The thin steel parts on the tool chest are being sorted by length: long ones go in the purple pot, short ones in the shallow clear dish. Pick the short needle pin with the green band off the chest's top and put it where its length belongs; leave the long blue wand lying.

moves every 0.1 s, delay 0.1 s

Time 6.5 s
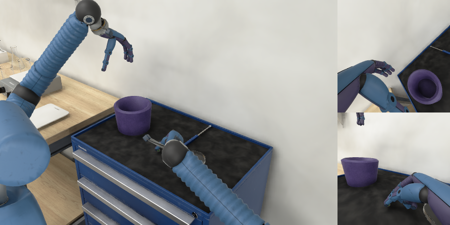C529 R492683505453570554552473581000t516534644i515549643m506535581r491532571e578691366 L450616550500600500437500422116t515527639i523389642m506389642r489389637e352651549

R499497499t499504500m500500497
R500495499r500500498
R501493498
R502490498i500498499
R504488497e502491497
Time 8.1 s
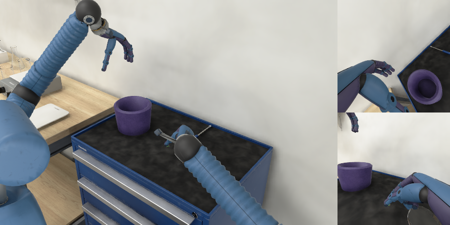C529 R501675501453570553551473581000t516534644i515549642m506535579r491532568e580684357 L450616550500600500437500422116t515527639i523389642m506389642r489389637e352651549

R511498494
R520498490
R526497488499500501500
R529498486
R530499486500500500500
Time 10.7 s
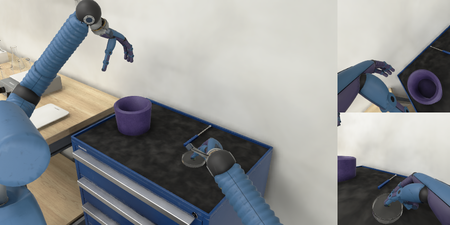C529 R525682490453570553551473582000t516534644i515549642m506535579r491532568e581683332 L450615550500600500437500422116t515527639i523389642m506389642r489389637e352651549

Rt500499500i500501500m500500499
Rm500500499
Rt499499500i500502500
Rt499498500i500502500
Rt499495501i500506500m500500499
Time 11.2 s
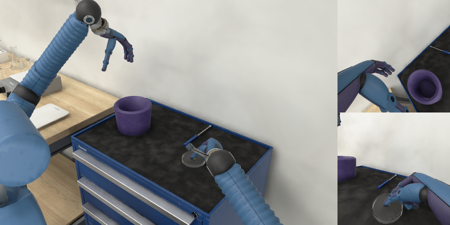C529 R525682490453570553551473582000t517533644i515550642m506535580r491532568e581683332 L450615550500600500437500422116t515527639i523389642m506389642r489389637e352651549

Rt499491501i500509500m500499500r500500501
Rt498490500i499510500r500500502
hold
hold
Rm500501500r500500501
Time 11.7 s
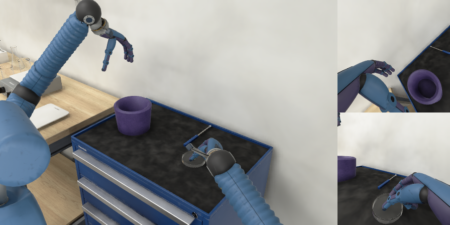C529 R525682490453570553551473582009t516524644i515562642m506534580r491532570e581683332 L450615550500600500437500422116t515527639i523389642m506389642r489389637e352651549

R500496499
R502491498
R506483497
R509475496
R512465495
R515457494
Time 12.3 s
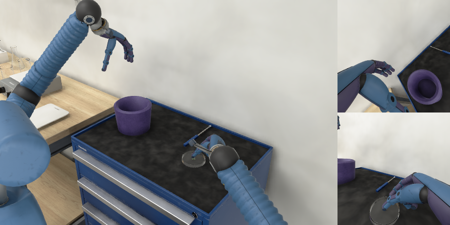C529 R528676490452570553551473582009t516524644i515562642m506534581r491532570e581680331 L450615550500600500437500422116t515527639i523389642m506389642r489389637e352651549

R516453494e502479500
R515453494
R513458495500501499500
R508469497
R504481498500500500500
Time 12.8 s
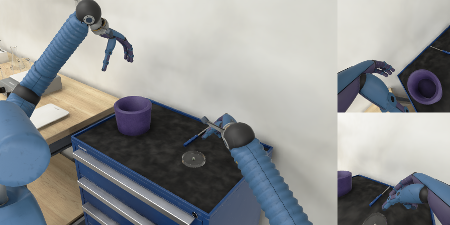C529 R536654487453571553552473581009t516524644i515562642m506534581r491532570e582670330 L450615550500600500437500422116t515527639i523389642m506389642r489389637e352651549

hold
hold
hold
R499498499
hold
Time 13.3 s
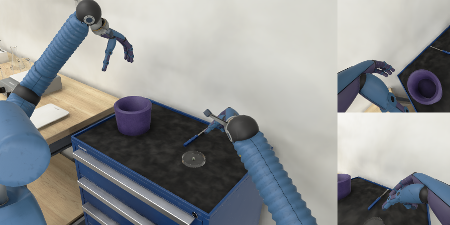C529 R537649487453571553552473581009t516524644i515562642m506534581r491532570e582669331 L450615550500600500437500422116t515527639i523389642m506389642r489389637e352651549

hold
hold
hold
hold
hold
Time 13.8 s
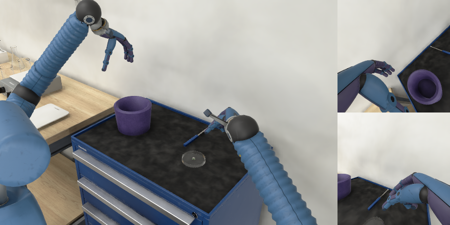C529 R537649486453571553552473581009t516524644i515562642m506534581r491532570e582669331 L450615550500600500437500422116t515527639i523389642m506389642r489389637e352651549

done
